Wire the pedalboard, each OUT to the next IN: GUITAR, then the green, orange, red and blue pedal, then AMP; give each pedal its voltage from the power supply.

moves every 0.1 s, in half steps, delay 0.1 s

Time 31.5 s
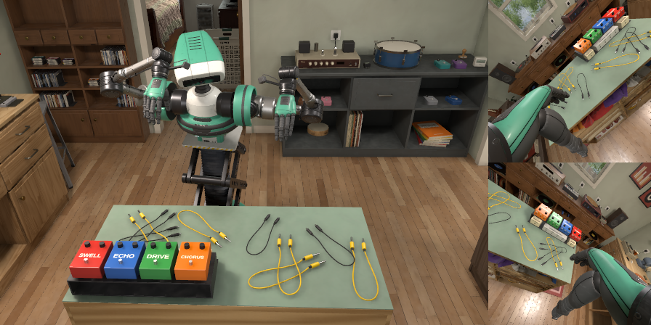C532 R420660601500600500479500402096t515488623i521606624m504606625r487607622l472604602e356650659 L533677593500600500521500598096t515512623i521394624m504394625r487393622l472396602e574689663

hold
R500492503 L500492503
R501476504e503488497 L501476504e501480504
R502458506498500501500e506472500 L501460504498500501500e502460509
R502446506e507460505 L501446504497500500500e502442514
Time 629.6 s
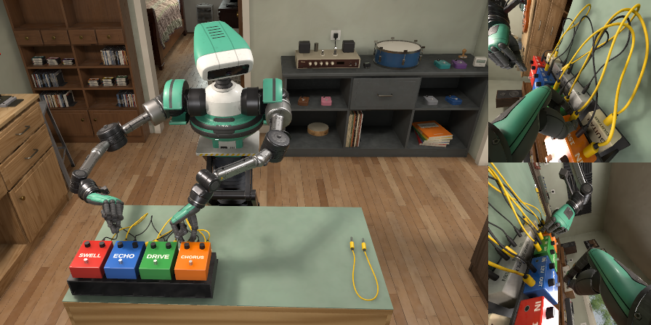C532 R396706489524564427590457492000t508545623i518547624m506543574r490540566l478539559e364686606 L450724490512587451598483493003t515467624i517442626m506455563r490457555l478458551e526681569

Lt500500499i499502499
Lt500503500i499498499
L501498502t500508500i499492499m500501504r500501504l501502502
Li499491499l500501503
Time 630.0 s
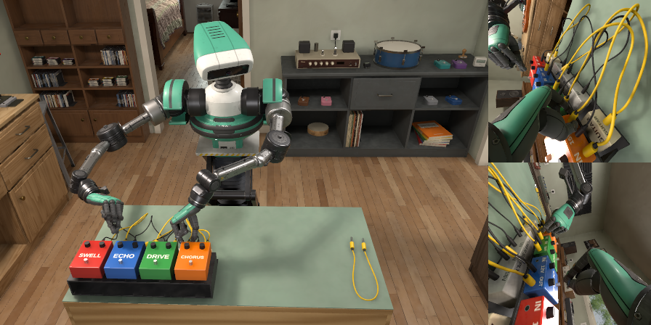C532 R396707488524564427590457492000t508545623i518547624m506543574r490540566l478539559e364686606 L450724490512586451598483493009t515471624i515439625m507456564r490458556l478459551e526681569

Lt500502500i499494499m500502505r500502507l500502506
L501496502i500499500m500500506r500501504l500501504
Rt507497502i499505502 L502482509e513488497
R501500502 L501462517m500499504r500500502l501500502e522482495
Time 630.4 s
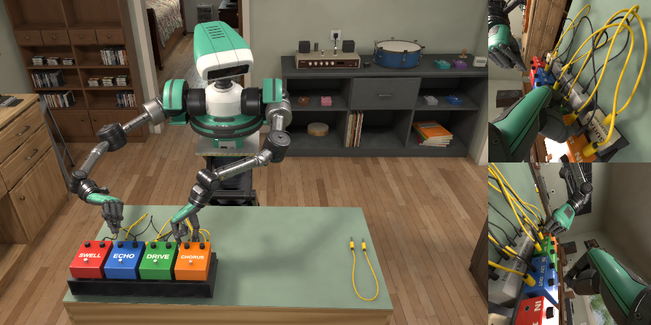C532 R396707488524564427590457492000t508545623i518547624m506543574r490540566l478539559e364686606 L450724491512586451598483493013t515473624i515433625m507457570r490459562l478461557e527681569

R508502509500502506500t507491501i498510501 L500440521499500508500i500501500e533482496
R516506518499504511500t508497501i499505501 L495432522497498515500m500500502r500500502
R534512534497508518500t507492501i498510501 L488444505492494531500t500499500r500500502l500500501
R550522549498512525500t506495501i499507501 L480466486487492543500l500500501
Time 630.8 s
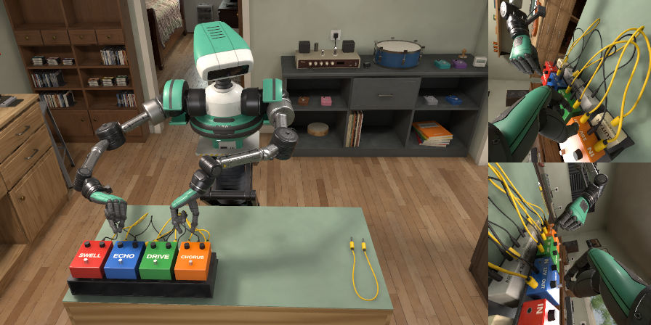C532 R399708492516565426593464489000t512540624i516553625m506543574r490540566l478539559e361685611 L449710494502586448600494495013t515473624i515434625m507457573r490460565l479461559e535678568

R556528557498514528500t503492500i499509500e465464551 L478482474483492548500
R555528556498512528500t501497500i500503500 L478488471479492549500
R551526551498510525500t500493500i499507500 L481492474479494544500
R548526544498510523500t500492500i499508500 L482494476480494538500
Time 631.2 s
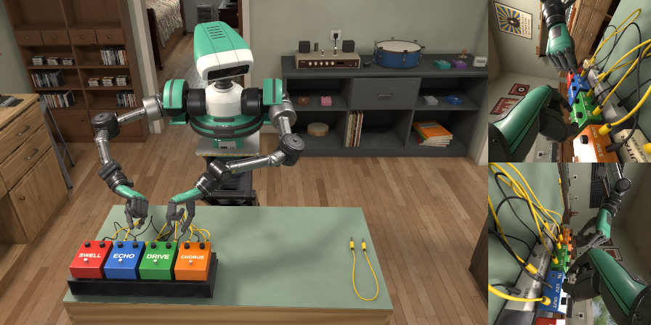C532 R409714502498565424597482481002t515534624i516559625m506543574r490540566l478539559e356680618 L444707489480576438597524499012t515472624i515434625m507457574r490460566l479461559e539685570

R537534531497508518500t500495500i499505500e497484503 L486496480483494530500
R520550514496504511500t500496500i499505500e502500496 L490498488488496520500
R506560498498502504500i500503500 L495498494492498509500
R497562490 L497500497
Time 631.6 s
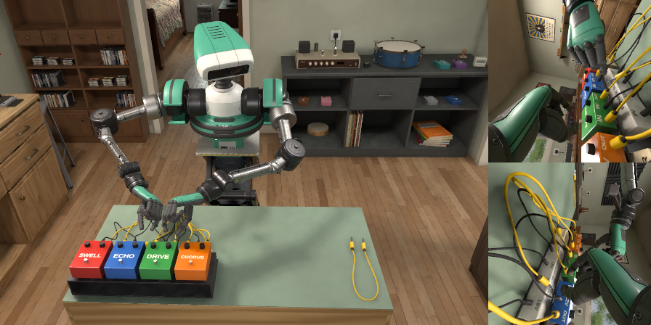C532 R415722508487563423597492477013t515527624i515566625m506543574r490540566l478539559e355677619 L441706485469565430591542499012t515472624i515434625m507457574r490460566l479461559e540692572

R495550488 L499500498498500501500
R494534490 L500500500
R494520492
hold
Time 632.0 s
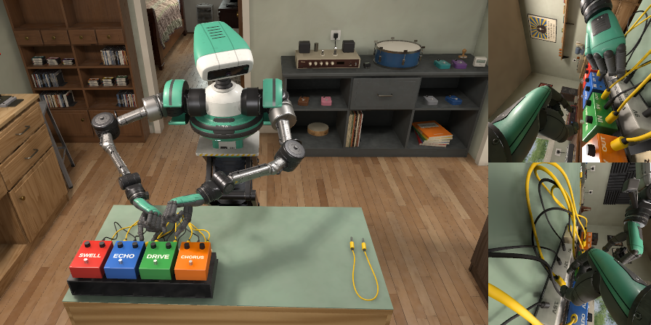C532 R414732505487563423597492477014t515526624i515568625m506543574r490540566l478539559e357680616 L440706485469564430591542498012t515472624i515434625m507457574r490460566l479461559e540693572

R497502500
hold
hold
hold
R497504497t500501500
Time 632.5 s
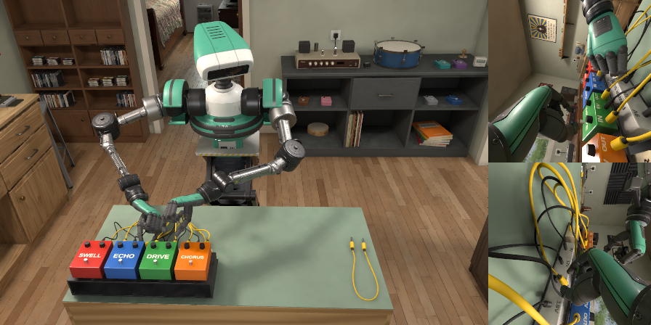C532 R413733505487563423597492477014t515526624i515568625m506543574r490540566l478539559e357680616 L441706485469564430591542498012t515472624i515434625m507457574r490460566l479461559e540693572

R498508494t501505499i501496499m500500499r500500499
R498512494t501501500i500499500m499500500r500500501
R498510494t500502500i500499500r500501500
R500506497t500506499i500495499m500500498r500501498l501500499
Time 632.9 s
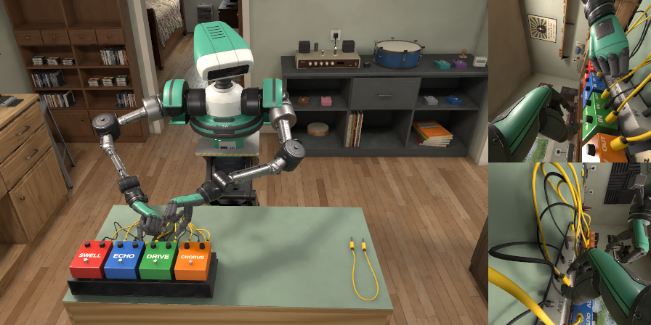C532 R413735504487563423597492477011t515529624i516566625m506543574r490540566l478539559e357681616 L441706485469564430591542498012t515472624i515434625m507457574r490460566l479461559e540693572

Rt501512497i501489497m501500497r500500497l501500497
Rt500498501i499502501m500500501r500499501l500500501
Rt500492502i499505502r500500502
Rt500490502i499506502l500500502
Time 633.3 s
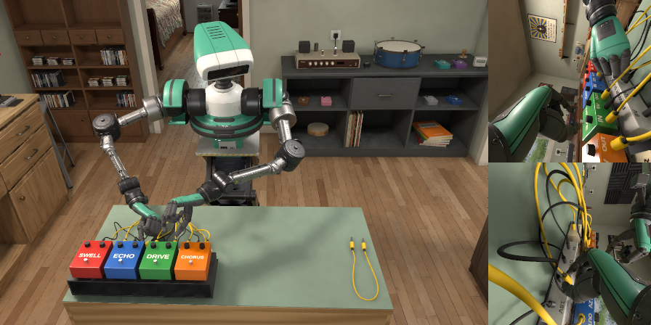C532 R413735504487563423597492477006t515533623i516564625m506543573r490540565l479539559e357681615 L441706485469564430591542498012t515472624i515434625m507457574r490460566l479461559e540693572

Rt500493501i500501500
hold
hold
hold
Rt501502500
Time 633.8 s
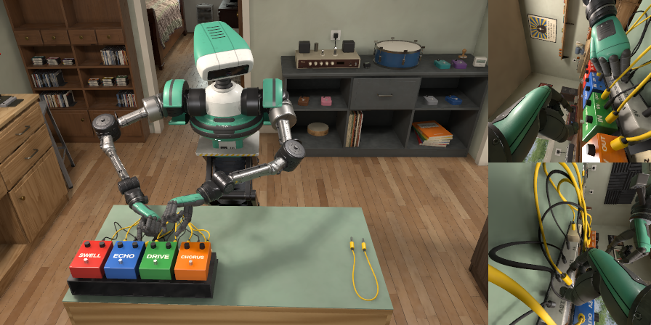C532 R413735504487563423597492477016t515524625i515566625m506543574r490541566l479539560e357681615 L441706485469564430591542498012t515472624i515434625m507457574r490460566l479461559e540693572

Rt501507499i500496500
Rt500508499
Rt500506500i500496500
Rt500504500i500495500
Rt500504500
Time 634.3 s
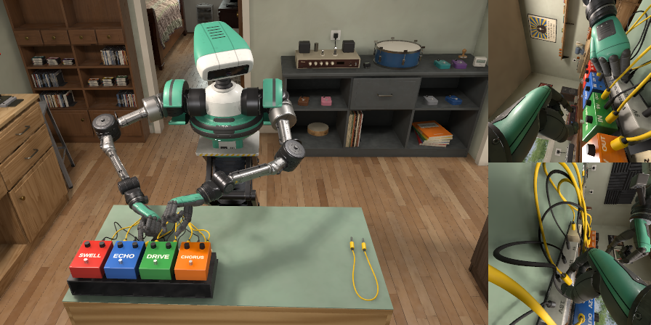C532 R413735504487563423597492477006t515532624i516562625m506543574r490541566l479539560e357681615 L441706485469564430591542498012t515472624i515434625m507457574r490460566l479461559e540693572

Rt500504500i500495500
Rt500501500i500498500
Rt500507498i501492498m500500499r500500499l500500499
Rt501514496i502486495m500500497r500500497l500500497
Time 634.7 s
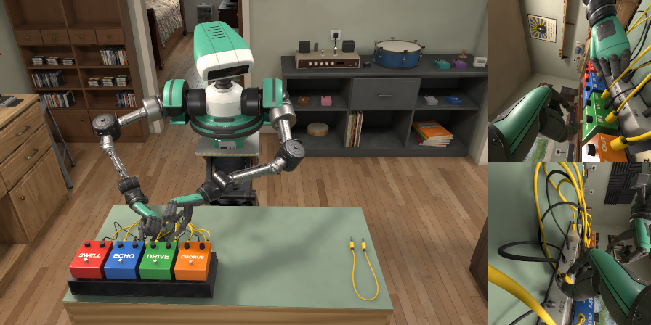C532 R413735504487563423597492477003t515533625i515560626m506543574r490541566l479539560e357681615 L441706485469564430591542498012t515472624i515434625m507457574r490460566l479461559e540693572

Rt501516495i503484494l501500497
Rm500500497r500500497
Rm500500497r500500497l501501498
Rm500500497l500500498
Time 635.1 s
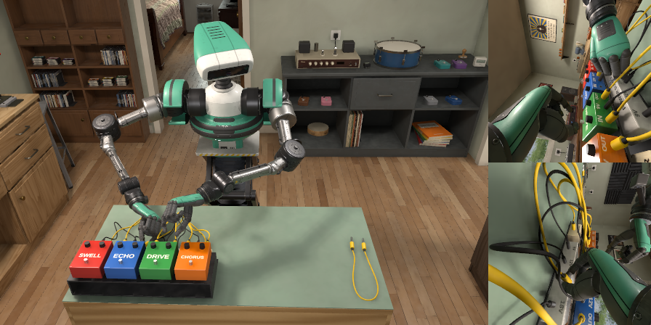C532 R413735504487563423597492477001t515535625i516558626m506544571r490540562l479539556e357681615 L441706485469564430591542498012t515472624i515434625m507457574r490460566l479461559e540693572

Rm500500497r500500497l500500498
Rm500500497l500500498
Rm500500497r500500497l500501498
hold
R500492503m500500497r499501498l500501498
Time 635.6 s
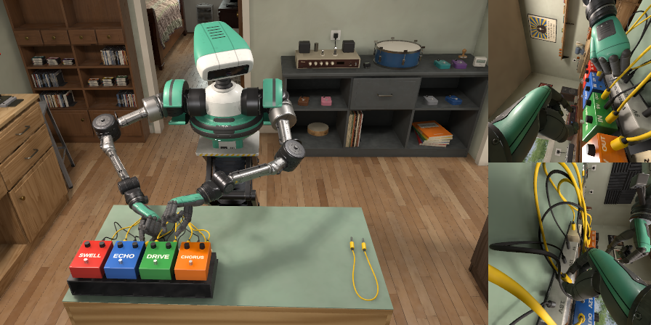C532 R413735504487563423597492477001t515535625i516558626m506544566r491540558l479540553e357681615 L441706485469564430591542498012t515472624i515434625m507457574r490460566l479461559e540693572

R502484506
R505474509
R505466512m500501499r500501499l500501499
R504458515501500502500
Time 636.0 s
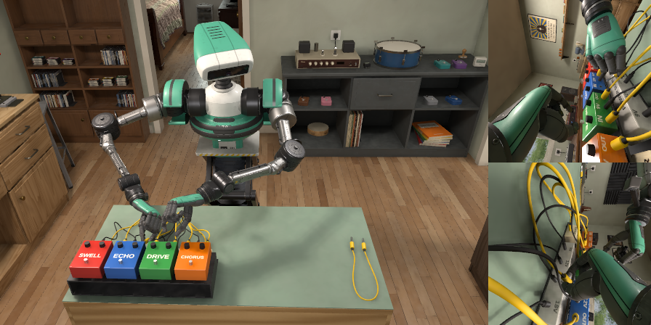C532 R413730505487563423597492477001t515535624i516558626m506544564r490541557l478541551e356680617 L441706485469564430591542498012t515472624i515434625m507457574r490460566l479461559e540693572

R503452513
R498452510511498504500r500502499
R495454507523494509500
R491456502534490513500
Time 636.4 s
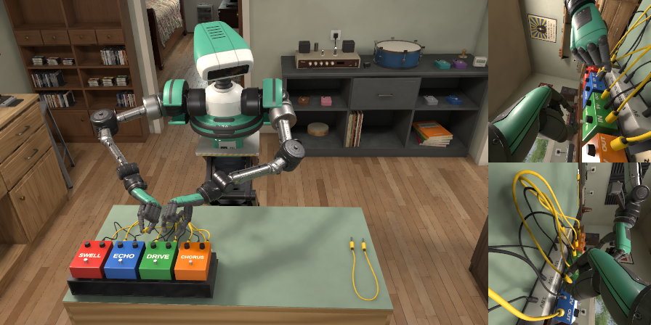C532 R413722507486567427597496477002t515535624i516558626m506545563r490543556l478542551e355677618 L441706485469564430591542498012t515472624i515434625m507457574r490460566l479461559e540693572

R492462499540490516500e519472455
R492468499538490517500e522472452
R492472499534490518500
R492478499526492515500
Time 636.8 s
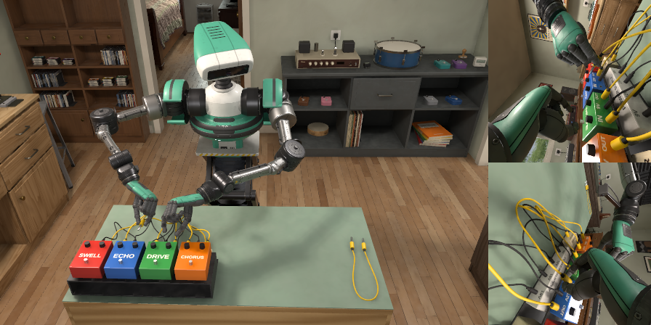C532 R411714508481583448598514488002t515535624i516558626m506545563r490543555l478542551e360671609 L441706485469564430591542498012t515472624i515434625m507457574r490460566l479461559e540693572

R494482500518496511500
R497490500511498507500
R498496501505500503500
R500500500
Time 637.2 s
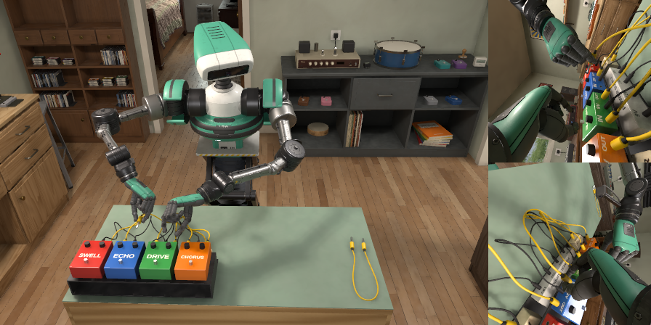C532 R410712508478586455597521491002t515535624i516558626m506545563r490543555l478542551e362669604 L441706485469564430591542498012t515472624i515434625m507457574r490460566l479461559e540693572

hold
hold
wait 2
R493482504
R485462507500502500500
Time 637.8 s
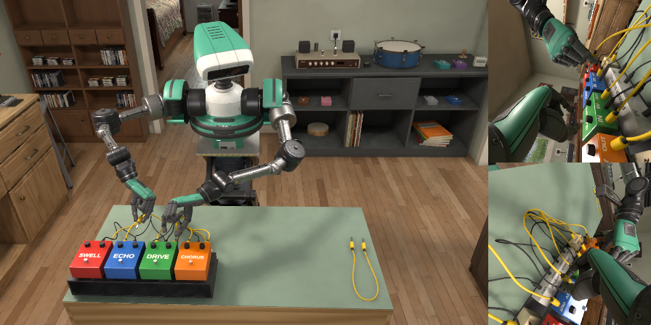C532 R410712508477586455597521491002t515535624i516558626m506545563r490543555l478542551e362668605 L441706485469564430591542498012t515472624i515434625m507457574r490460566l479461559e540693572

R478442508502502499500
R468436509503502500500
R451454510503504500500
R440484509504504499500
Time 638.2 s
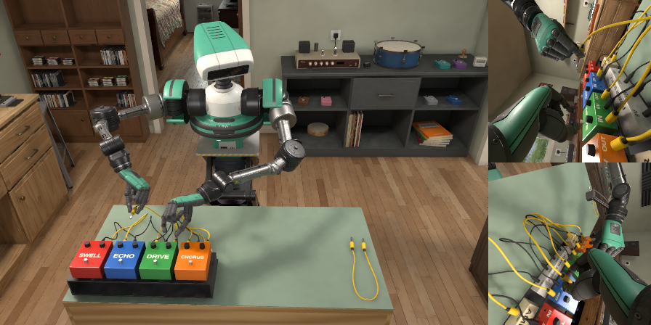C532 R405702510477587456597521490002t515535624i516558626m506545563r490543555l478542551e361666606 L441706485469564430591542498012t515472624i515434625m507457574r490460566l479461559e540693572

R440524506
R449556502e488510520
R458578497
R465584490
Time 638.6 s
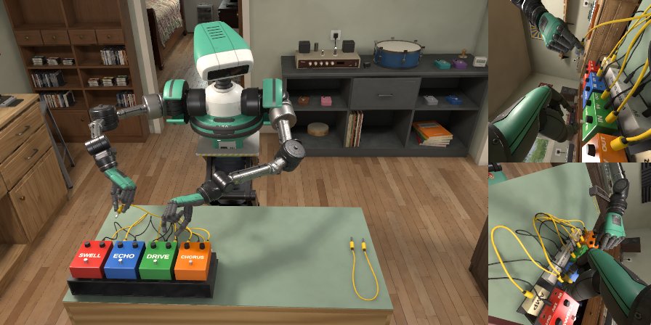C532 R393705511477588458597520489002t515535624i516558626m506545563r490543555l478542551e359667610 L440706485469564430591542498012t515472624i515434625m507457574r490460566l479461559e540693572

R480582483
R492568475
R498542473
R499518474
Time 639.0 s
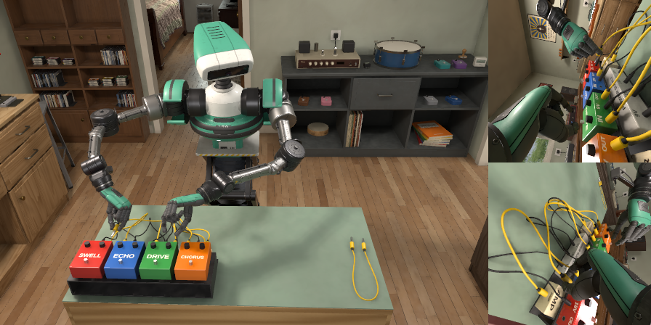C532 R388723507477588458597520489002t515535625i516558626m506545563r490543555l478542551e361673607 L440706485469564430591542498012t515472624i515434625m507457574r490460566l479461559e540693572

R500504484
R500500494
hold
hold
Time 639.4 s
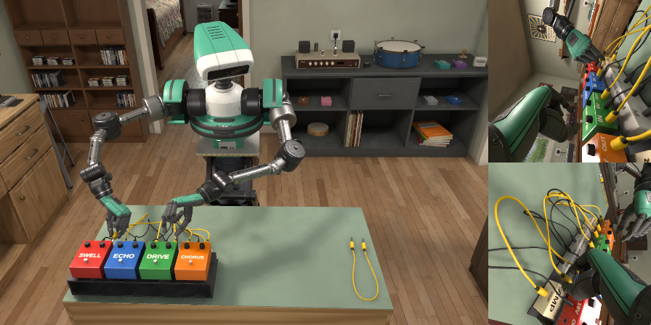C532 R388725504477588458597520489002t515535625i516558626m506545563r490543555l478542551e362673605 L440706485469564430591542498012t515472624i515434625m507457574r490460566l479461559e540693572

hold
hold
hold
hold
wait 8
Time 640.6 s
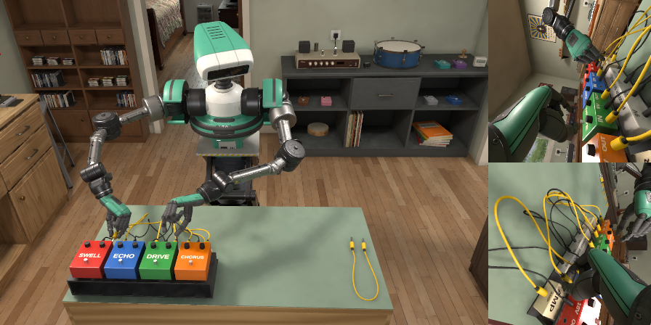C532 R388725504477588458597520489002t515535625i516558626m506545563r490543555l478542551e362673605 L441706485469564430591542498012t515472624i515434625m507457574r490460566l479461559e540693572

hold
hold
hold
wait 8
R497500497501496502500
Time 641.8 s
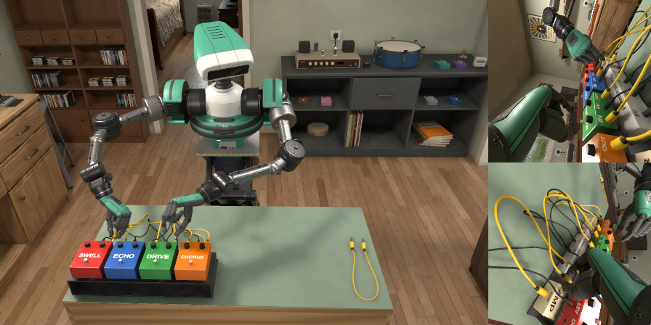C532 R388725504477588458597520489002t515535625i516558626m506545563r490543555l478542551e362673605 L441706485469564430591542498012t515472624i515434625m507457574r490460566l479461559e540693572

R495500491501492502500
R497498487
R498500488502498499500
R499500490
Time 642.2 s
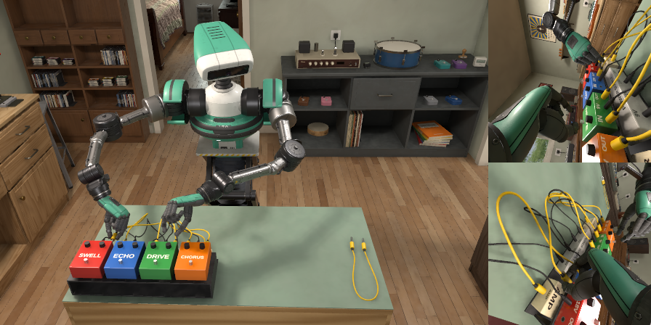C532 R387725502478588458597521492002t515535625i516558626m506545563r490543555l478542551e363674603 L441706485469564430591542498012t515472624i515434625m507457574r490460566l479461559e540693572

R499500490
R499498493
hold
R500498500498500501500
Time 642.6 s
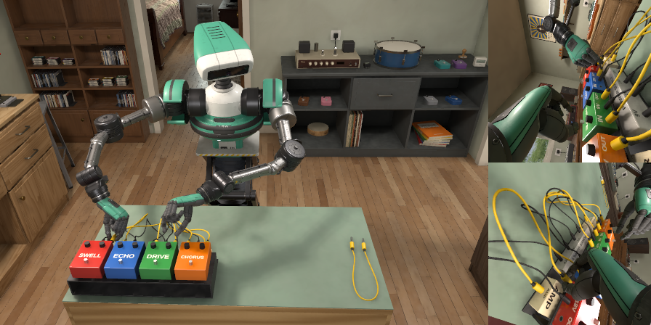C532 R387725500478588458598521493002t515535625i516558626m506545563r490543555l478542551e365674601 L441706485469564430591542498012t515472624i515434625m507457574r490460566l479461559e540693572

hold
hold
hold
hold
hold
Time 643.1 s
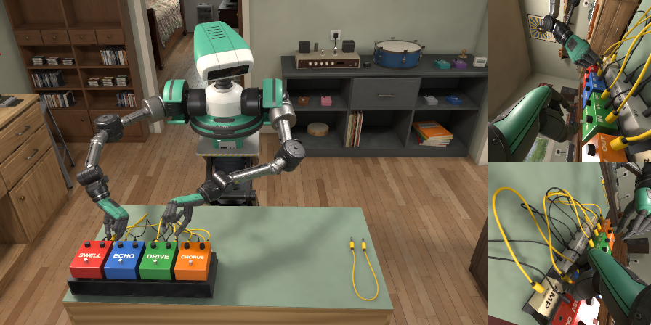C532 R387725500478588458597521493002t515535625i516558626m506545563r490543555l478542551e365674601 L441706485469564430591542498012t515472624i515434625m507457574r490460566l479461559e540693572

hold
R499498496t502518493i502482493
R498498488502498499500t503523491i504478490
R499498483i504477490
R499498480
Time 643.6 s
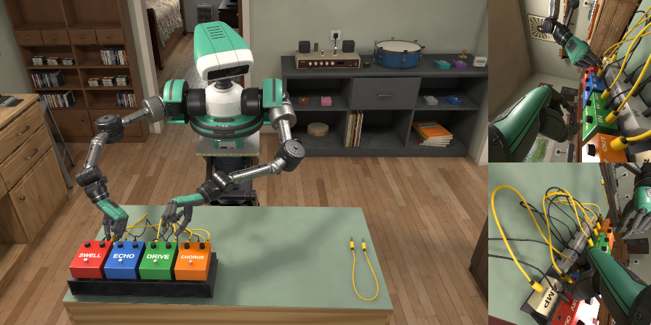C532 R387725498479588458598521494001t515535624i516558625m506545563r490543555l478542551e367674599 L441706485469564430591542498012t515472624i515434625m507457574r490460566l479461559e540693572

R499498477i504477490
R501498476
R501498476
R499498474498500501500
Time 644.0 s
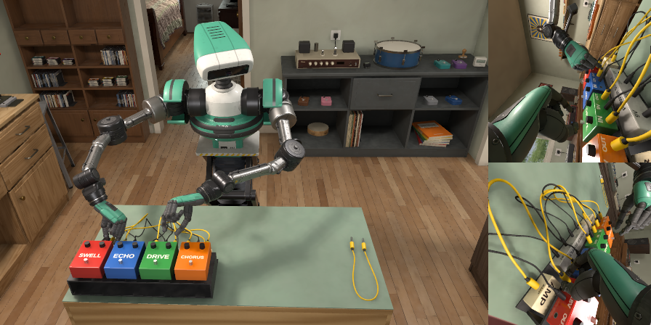C532 R387724495479589459598521494001t517535624i519558626m506545563r490543555l478542551e371674595 L440705485469564429591542498012t515472624i515434625m507457574r490460566l479461559e540693572

R499500480
hold
hold
hold
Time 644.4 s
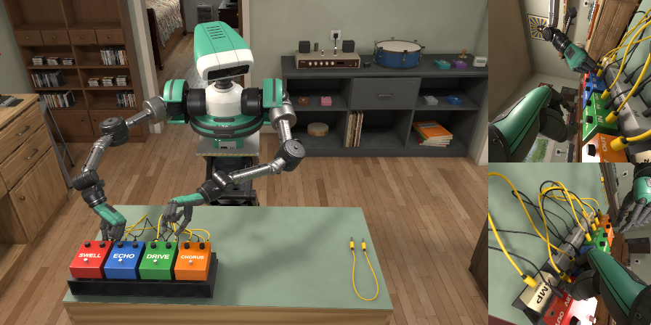C532 R387724493478589459598521494001t517535624i519558626m506545563r490543555l478542551e372674593 L441706485469564430591542498012t515472624i515434625m507457574r490460566l479461559e540693572

Rt499521492i501478491
R499500496t499515495i501484494
R499500498t499505498i499494498
R498500501t499500500i498500500
R500500503t500499500i499501500e496492501
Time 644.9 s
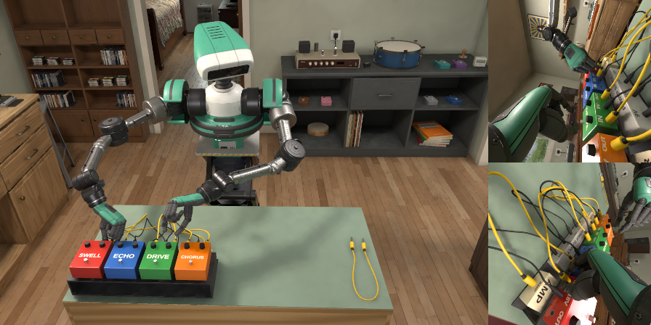C532 R387724493478588458598521494002t517535624i519559626m506545563r490543555l478542551e372674594 L441706485469564430591542498012t515472624i515434625m507457574r490460566l479461559e540693572

Ri500499500
Ri500500499
Rt500497500i500503499
Rt499493500i499507499m500499504r500499502l500499501
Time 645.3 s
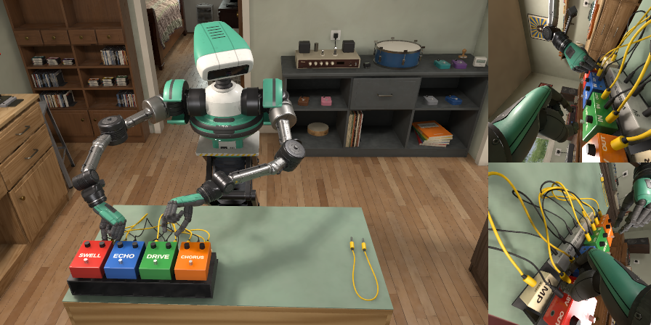C532 R387724493478588458598521494004t517533624i519560626m506545563r490543555l478542551e371673594 L441706485469564430591542498012t515472624i515434625m507457574r490460566l479461559e540693572

Rt498494500i497506500m500500506r500498506l501498505
Rt498497500i497503500m500500506r500498504l500498504
R500496503i498500500m500500506r500498506l501498506 L501498502
R499484511m500500502r500499505 L512494508504494499500
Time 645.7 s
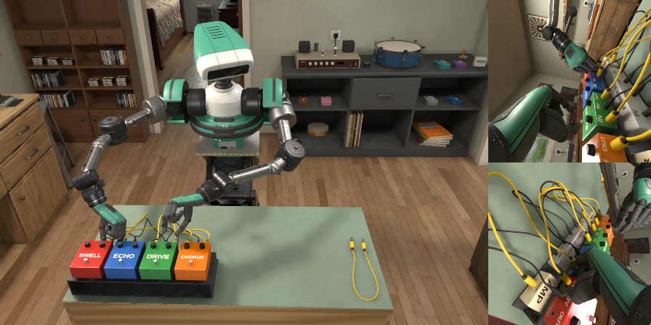C532 R387724493478588458598521494012t516528624i516567626m506544569r490541560l478540555e371673594 L441706485469564430591542498012t515472624i515434625m507457574r490460566l479461559e540693572

R500466518m500500502r500499505l501500504 L526490515509488498500
R501446526m500500502r500500502 L539484524513484497500
R502430530m500499503r500500501l500500501 L554480533517478496500
R506418526503506497500m500500502 L575476539523468496500
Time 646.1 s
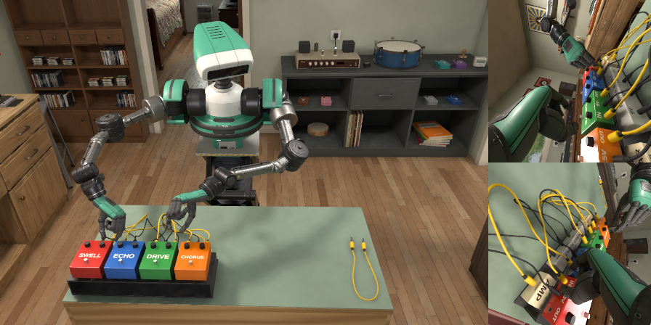C532 R387716498478588458598521494012t515528624i516566626m506544573r490540566l479539560e367670599 L447704489476569432591540510012t515472624i515434625m507457574r490460566l479461559e547694574

R514418525507516496500m500500501 L590470544529460497500
R527432529512532492500 L594470546531460500500
R535452536514546488500e482474526 L592468543530462501500
R539466540515552484500 L587472541528464502500
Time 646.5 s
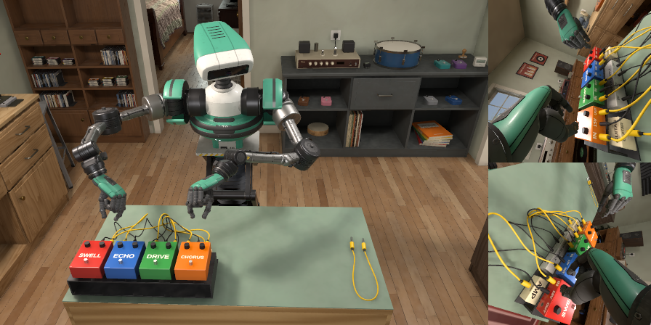C532 R391701504476591467596518478012t515528624i516566626m506544574r490540566l479539560e364664603 L466698499494582443584535541012t515472624i515434625m507457574r490460566l479461559e559694577

R538472541514554483500 L583474539527464504500e544480512
R538474541513556481500 L579476540526466506500
R538474541512556480500 L577476542526466506500
R538472541509554479500 L579478543525466508500
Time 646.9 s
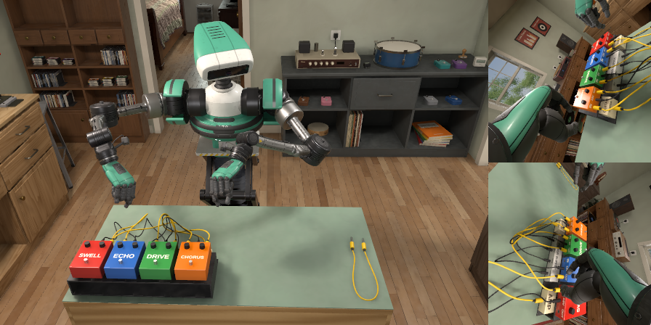C532 R398696512477596484584511448012t515528624i516566626m506544574r490540566l479539560e361662607 L482694507502590457571529564012t515472624i515434625m507457574r490460566l479461559e566692580

R535472541506554479500 L582478544525466511500
R535472541503554476500 L583478542523468512500
R536474543503554476500 L583476542523468512500
R536474545502554477500e486490530 L583476542523468515500
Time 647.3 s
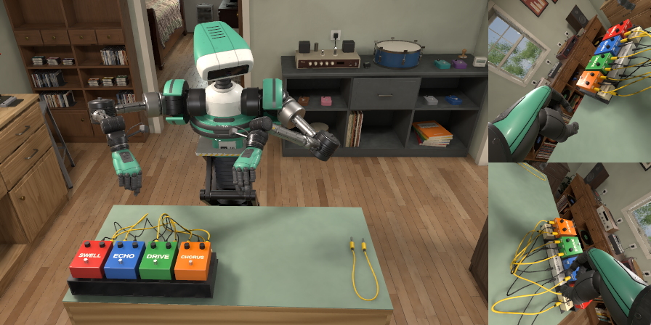C532 R407689523491599496555502416012t515528624i516566626m506544574r490540566l479539560e356661615 L502689517502597475547521586012t515472624i515434625m507457574r490460566l479461559e577689587

R535476547497554479500e486490533 L583476542521468516500
R532478544496550480500 L577480542519470516500
R528480539496544483500 L568482537517474514500
R523484530497534487500 L555486527512480511500
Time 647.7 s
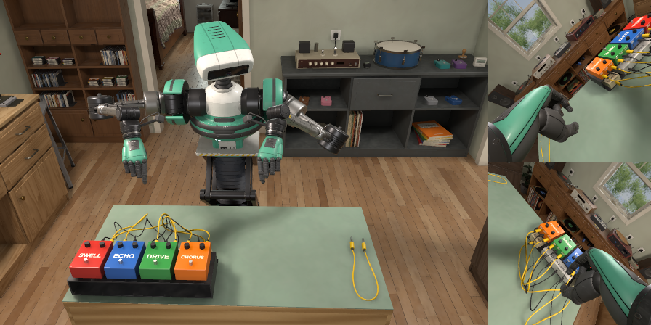C532 R414685531503600495523495403012t515528624i516566626m506544574r490540566l479539560e354660621 L516685526496599486526514595012t515472624i515434625m507457574r490460566l479461559e585687593

R515490521497526490500 L541488518509484508500
R509494511498514494500 L522494510507492505500
hold
hold
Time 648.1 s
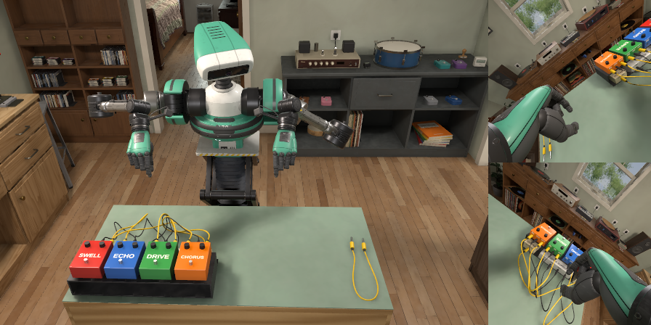C532 R418682536509599491503491400012t515528624i516566626m506544574r490540566l479539560e353659623 L525682530490599492514509599012t515472624i515434625m507457574r490460566l479461559e590686599

hold
hold
hold
Rt500496501i499505501
Rt500484502i499518502
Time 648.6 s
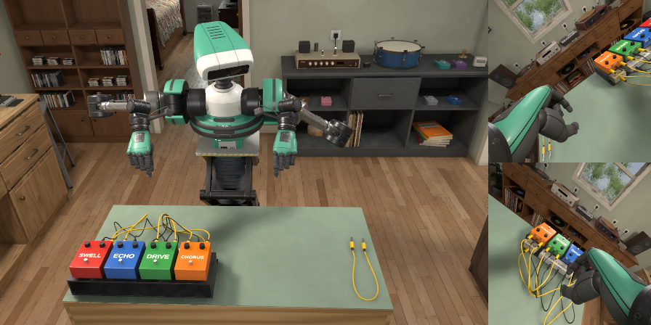C532 R418683536509599491504491400013t515527625i516567626m506544574r490540566l479539560e353659623 L525682530490599493514509599012t515472624i515434625m507457574r490460566l479461559e590686599

Rt500471501i499530500
Rt500467498i500531497
Rt500476496i501520496
hold
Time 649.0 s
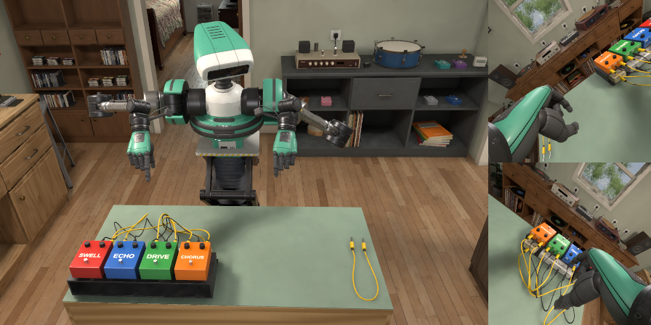C532 R418683536509599491504491400066t515492624i515603625m506544574r490540566l479539560e353659623 L525682530490599493514509599012t515472624i515434625m507457574r490460566l479461559e590686599

hold
hold
Ri500501500
hold
B501504505
